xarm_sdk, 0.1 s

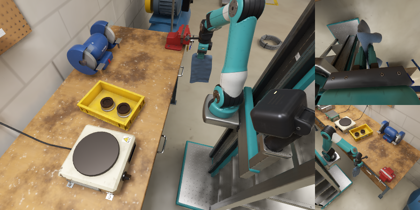R 379 -430 1000, 0 0 -100, 0 -100 0, 9. Camera 416 463 1644, 16 -58 -80, -97 -25 -1
arm.set_servo_cartesian([378.6, -430.1, 1000.0, 179.9, 0.2, 0.0])
arm.set_gripper_position(85)

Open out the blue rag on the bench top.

arm.set_servo_cartesian([378.2, -429.8, 1020.7, 179.9, 0.2, -0.1])
arm.set_gripper_position(49)
